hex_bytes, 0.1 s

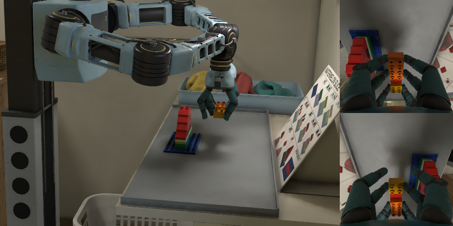R 154 428 1610, 1 100 3, -99 1 15, 46, tips 19 -25 131, 19 37 131, -19 19 131, -19 -22 131. L 172 429 1713, -2 99 -16, 99 -1 -16, 25, tips 19 19 130, 19 -22 130, -19 -21 131, -19 20 130. Base. Camera 559, 1 26 97, 100 -3 0

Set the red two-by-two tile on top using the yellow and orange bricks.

7F28437B38008008009678008008008008008008008008008008008007FD7C27B080080280DE94800800800800800800800800800800800800800800800
